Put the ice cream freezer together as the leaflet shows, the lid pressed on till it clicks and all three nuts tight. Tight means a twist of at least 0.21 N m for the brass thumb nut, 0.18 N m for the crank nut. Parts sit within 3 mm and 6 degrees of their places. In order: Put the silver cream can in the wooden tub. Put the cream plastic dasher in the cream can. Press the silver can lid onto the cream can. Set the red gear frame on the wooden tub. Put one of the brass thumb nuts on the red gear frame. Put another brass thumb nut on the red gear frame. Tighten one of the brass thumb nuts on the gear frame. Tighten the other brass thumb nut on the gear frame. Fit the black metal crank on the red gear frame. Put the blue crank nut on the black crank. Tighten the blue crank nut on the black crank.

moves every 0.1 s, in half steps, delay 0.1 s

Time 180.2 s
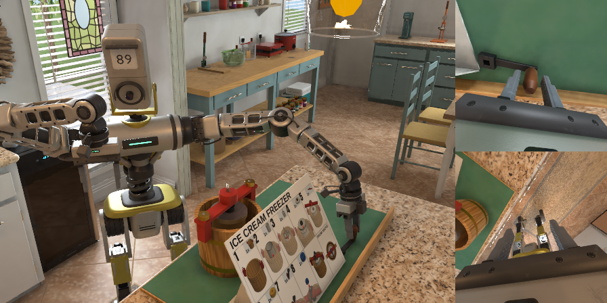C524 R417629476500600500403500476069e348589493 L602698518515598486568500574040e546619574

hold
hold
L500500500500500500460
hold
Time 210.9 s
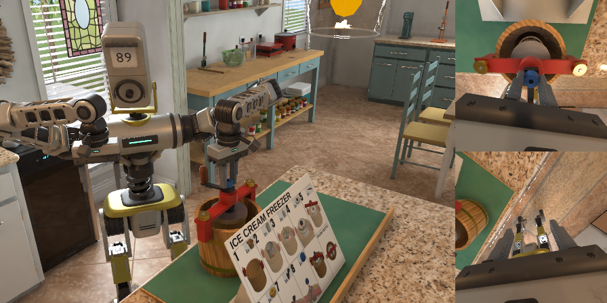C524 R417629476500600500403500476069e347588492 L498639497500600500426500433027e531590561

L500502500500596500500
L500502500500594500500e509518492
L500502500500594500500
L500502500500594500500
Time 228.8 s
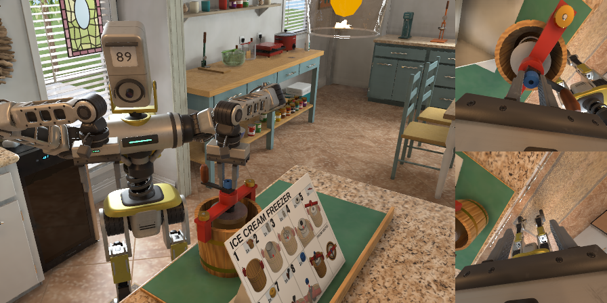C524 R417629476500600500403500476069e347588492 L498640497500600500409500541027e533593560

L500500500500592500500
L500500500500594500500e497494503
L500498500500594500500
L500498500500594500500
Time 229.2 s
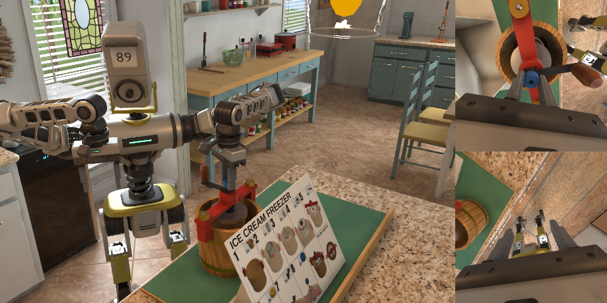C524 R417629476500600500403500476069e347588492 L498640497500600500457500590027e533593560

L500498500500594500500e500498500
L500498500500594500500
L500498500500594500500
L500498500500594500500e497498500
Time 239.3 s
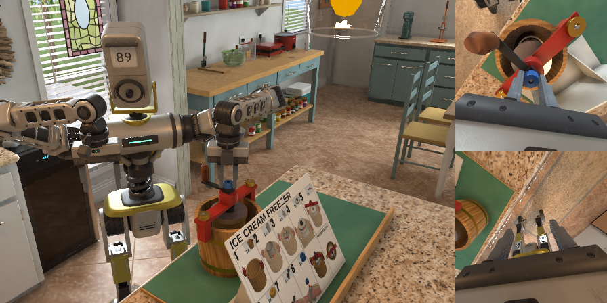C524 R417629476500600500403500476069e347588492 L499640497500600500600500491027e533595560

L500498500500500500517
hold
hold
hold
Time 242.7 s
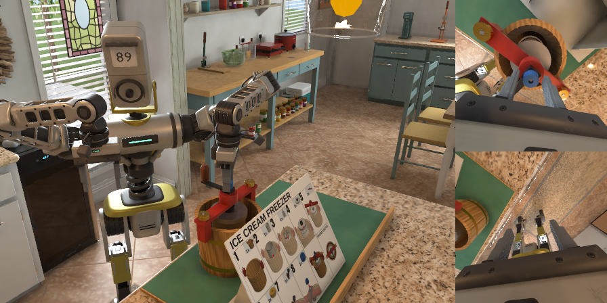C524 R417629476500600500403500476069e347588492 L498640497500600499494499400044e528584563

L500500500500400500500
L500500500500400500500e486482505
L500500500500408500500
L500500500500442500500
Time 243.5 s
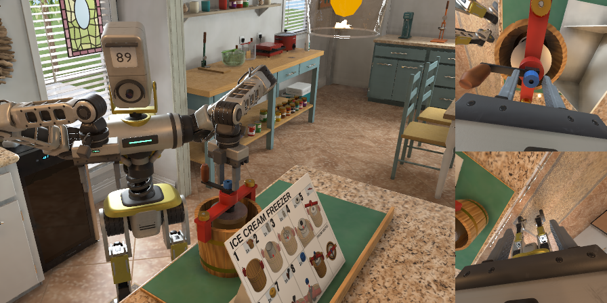C524 R417629476500600500403500476069e347588492 L499640497500600500575499434043e525580564

L500500500500500500495
hold
L500500500500500500495
hold
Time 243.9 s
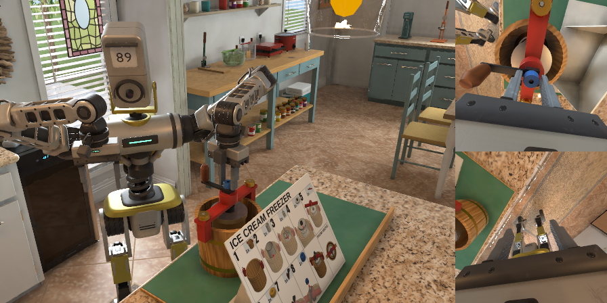C524 R417629476500600500403500476069e347588492 L499640497500600500576500434029e525580564

L501500499500500500495
hold
L500500500500506500495
L500502500500540500500
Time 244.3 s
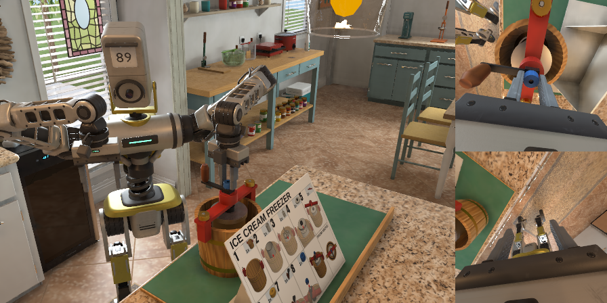C524 R417629476500600500403500476069e347588492 L499640497500600500575500434027e525580564

L500502500500576500495e516520494
L500502500500590500500
L500502500500594500500
L499502499500594500500e516522494
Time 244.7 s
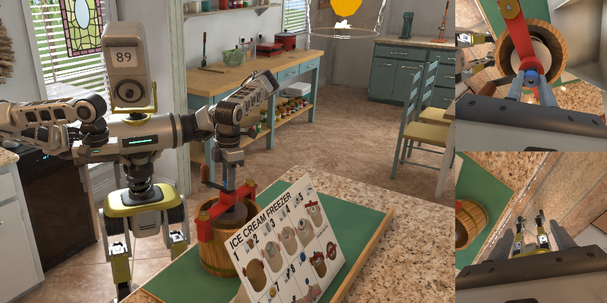C524 R417629476500600500403500476069e347588492 L499640497500600500530500405027e527583563

L499500499500594500500
L499500499500594500500
L499500499500594500500e512520495
L499500499500594500500
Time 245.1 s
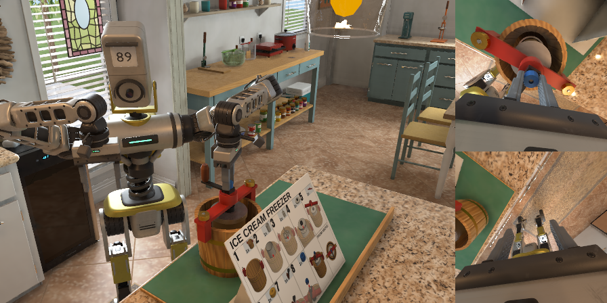C524 R417629476500600500403500476069e347588492 L498640497500600500469500405027e530587562

L499500499500594500500
L499500499500594500500e509518495
L499500499500594500500
L499500499500594500500
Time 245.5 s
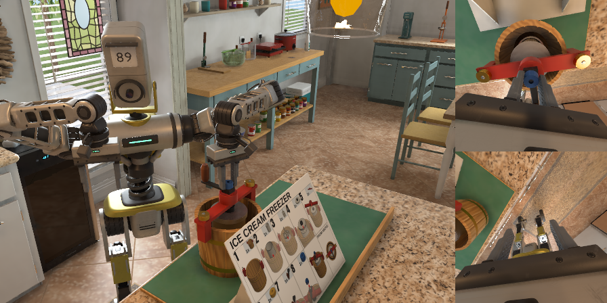C524 R417629476500600500403500476069e347588492 L498640497500600500410500456027e532591561

L499500499500594500500
L499500499501594501500
L499500499501594501500
L500500500500594500500e497494503
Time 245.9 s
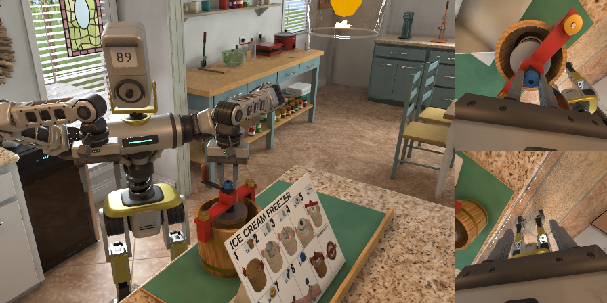C524 R417629476500600500403500476069e347588492 L498640497500600500401500515027e533593560

L499500501499594501500
L499500501499596501504
L500500500500596500500e500498500
L500500500500596500504
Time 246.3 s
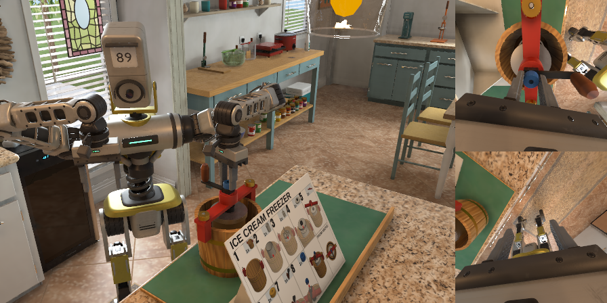C524 R417629476500600500403500476069e347588492 L498640497500600500442500581028e533593560

L500500500500594500500
L500500500500594500500e499498501
L500500500500596500500
L500500500500596500500
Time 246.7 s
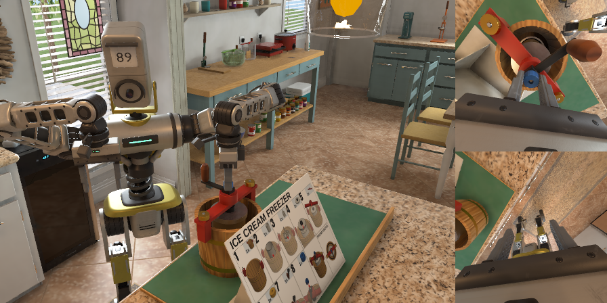C524 R417629476500600500403500476069e347588492 L499640497500600500508500600028e533593560

L500500500500594500500e497496500
L500500500500594500500
L500500500500596500500
L501500499501596499500e499498499
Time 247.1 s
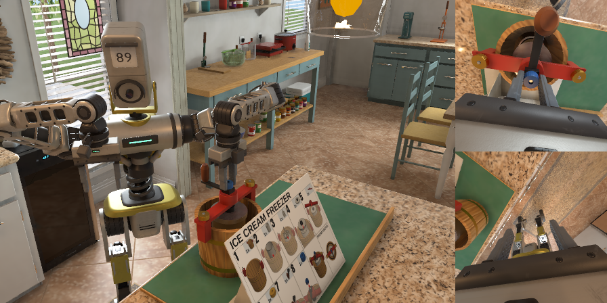C524 R417629476500600500403500476069e347588492 L498640497500600500571500571028e533593560

L501500499500596500500
L500498500500594500504
L500498500501588499504
L500498500500556500500
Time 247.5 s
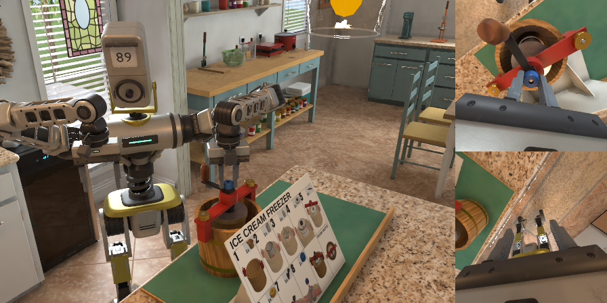C524 R417629476500600500403500476069e347588492 L499640497500600500600500508027e533594560

hold
L500498500500504500500
hold
L500500500500500500504
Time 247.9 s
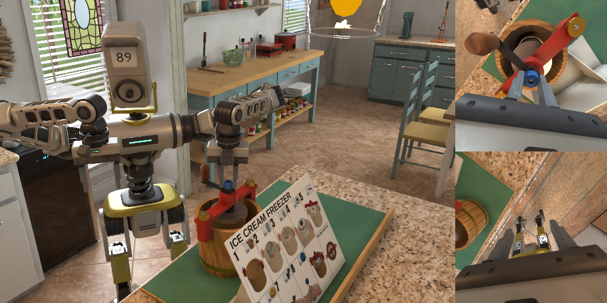C524 R417629476500600500403500476069e347588492 L499640497500600500600500491026e533594560

hold
hold
L500500500500500500518
hold
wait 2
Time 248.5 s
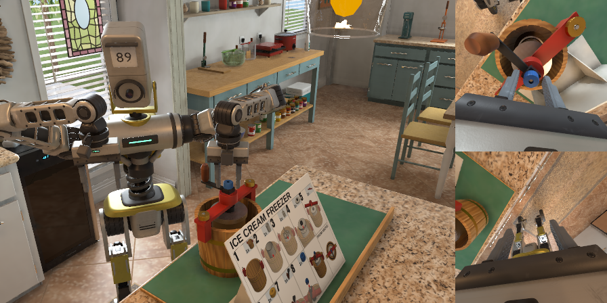C524 R417629476500600500403500476069e347588492 L499640497500600500600500491044e533594560

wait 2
L500500500500456500500e499496501
L500500500500410500500
L500498500500394500500e493484504
L500498500500394500500
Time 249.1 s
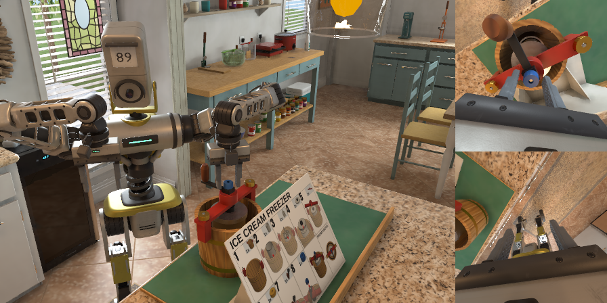C524 R417629476500600500403500476069e347588492 L499640497500600500594500533044e533593560

L500500500500394500500
L500500500500394500500e491484505
L500500500500394500500
L500500500500400500500
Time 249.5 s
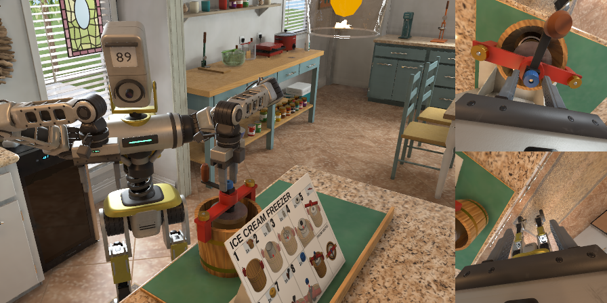C524 R417629476500600500403500476069e347588492 L499640497500600500551500586044e531589561

L499500501500438500500
L499500501500478500500
L500500500
L501500499500500500460
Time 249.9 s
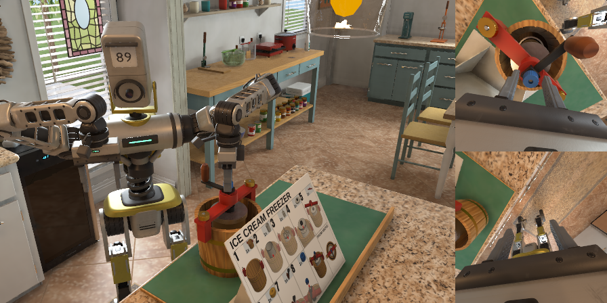C524 R417629476500600500403500476069e347588492 L498640497500600500505500600044e529586562

L500500500500502500460
L500500500500502500463
hold
L500500500500504500500
L499500501500522500500
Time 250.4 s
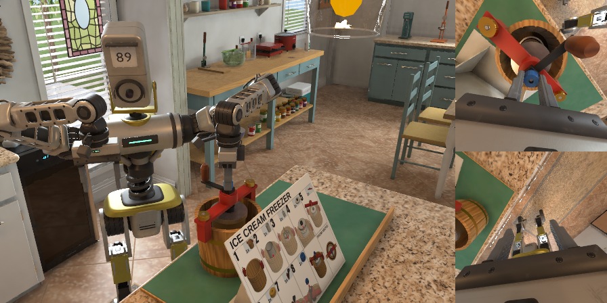C524 R417629476500600500403500476069e347588492 L499640497500600500505500600027e529586562

L499500501500544500500e509514495
L500500500500554500500
L500502500500554500500
L500502500500554500500
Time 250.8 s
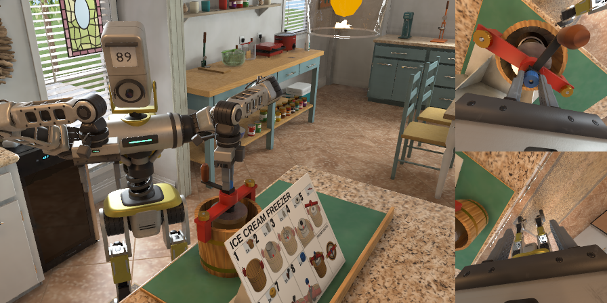C524 R417629476500600500403500476069e347588492 L498640497500600500531500595027e530588562

L501502499500554500500
L501502499500556500500
L501500499500556500500
L500500500500554500500e506514495
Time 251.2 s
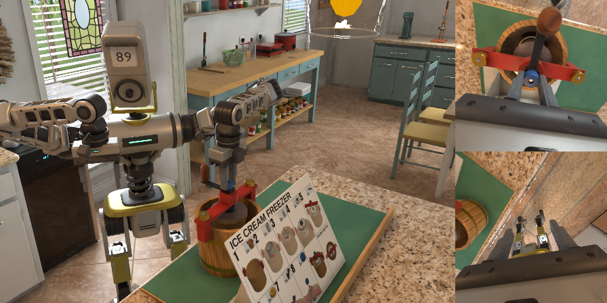C524 R417629476500600500403500476069e347588492 L499640497500600500565500576027e531590561

L500500500500554500500
L500500500500554500500
L500502500500554500500
L500502500500554500500
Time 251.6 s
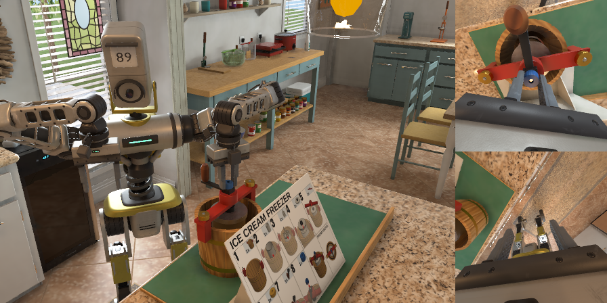C524 R417629476500600500403500476069e347588492 L499640497500600500590500544026e532592560

L500502500500556500500
L500500500500556500500e505514493
L500500500500552500500
L500500500500532500500
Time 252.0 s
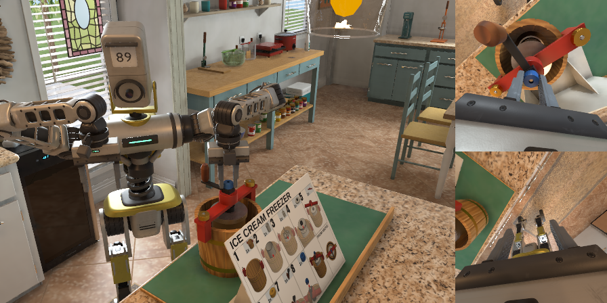C524 R417629476500600500403500476069e347588492 L499640497500600500600500505027e533594560

hold
hold
L500500500500500500524
hold
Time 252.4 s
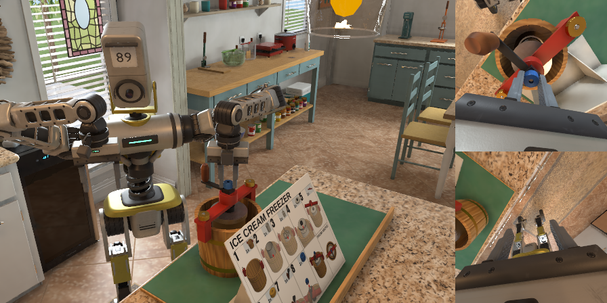C524 R417629476500600500403500476069e347588492 L499640497500600500600500491026e533595560

hold
hold
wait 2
L499480501
L500460503500500500507
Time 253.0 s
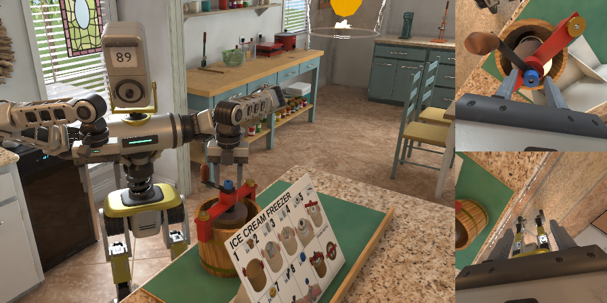C524 R417629476500600500403500476069e347588492 L499640497500600500600500491050e533595560

L503442513
L510436529500494500506
L521450551500484500500
L530470570501478499506
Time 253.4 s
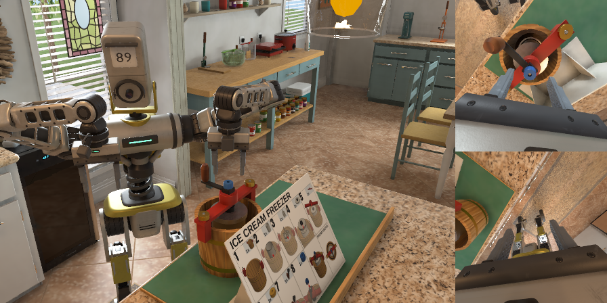C524 R417629476500600500403500476069e347588492 L499630499500600500600500492063e532591562

L535482581501474499500
L535488584500472500500e523510581
L533494588500470500500e517508589
L530500591501466499500e511510594
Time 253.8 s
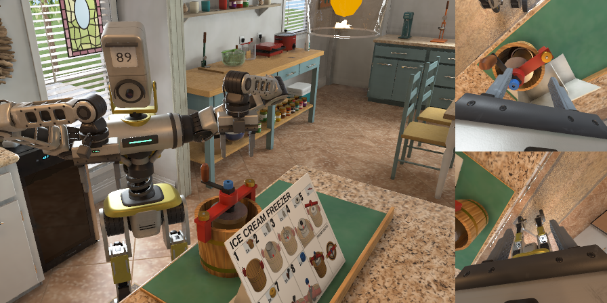C524 R417629476500600500403500476069e347588492 L507624517500600499599500512069e537592578

L530504591503464500500e507518593
L531508590501464501500e507530590
L531510590500464500500e508544584
L527510588501466499500e506552573
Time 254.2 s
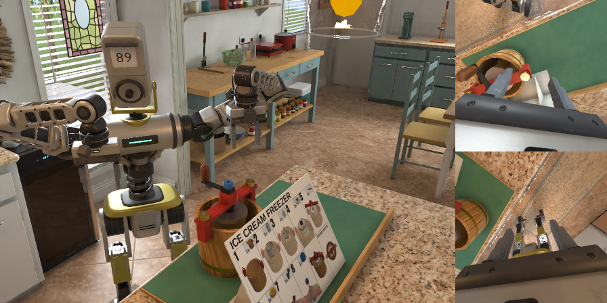C524 R417629476501600500403501476069e347588492 L513624537500600499593500537069e539596598

L521508572503472500500e498540561
L518506554503478500500e488518556
L514504543501482499500e483504553
L512502535501484499500e482498546
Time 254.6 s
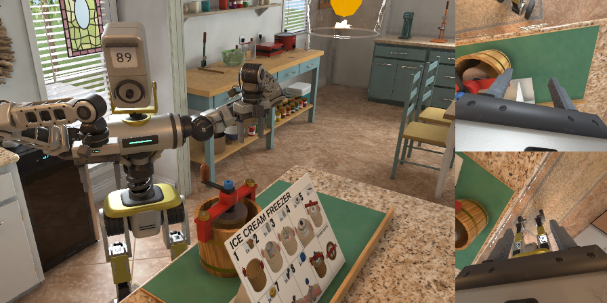C524 R417629476500600500403500476069e347588492 L518626552500600500583500556069e539605612

L508502525500488500500e484498533
L505502512
hold
hold
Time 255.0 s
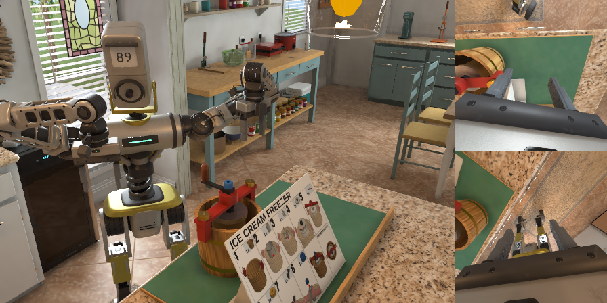C524 R417629476500600500403500476069e347588492 L520627558500600499578500563069e536606619

hold
hold
hold
hold
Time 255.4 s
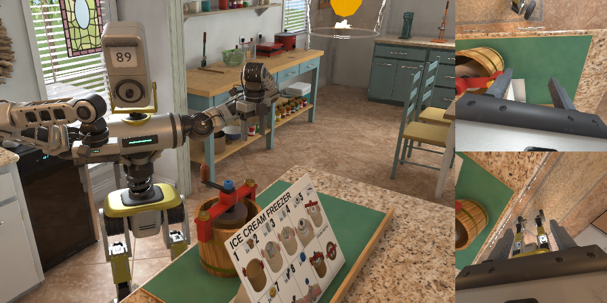C524 R417629476500600500403500476069e347588492 L520627558500600500578500563069e536606619

hold
hold
hold
hold
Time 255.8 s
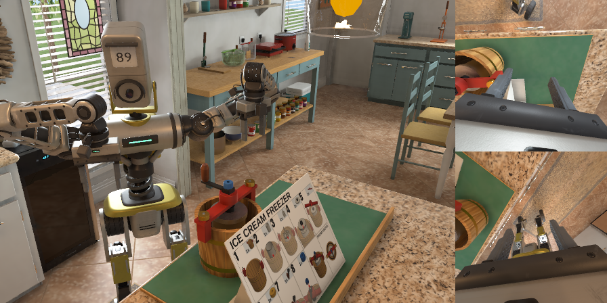C524 R417629476500600500403500476069e347588492 L520627558500600500578500563069e536605619

done
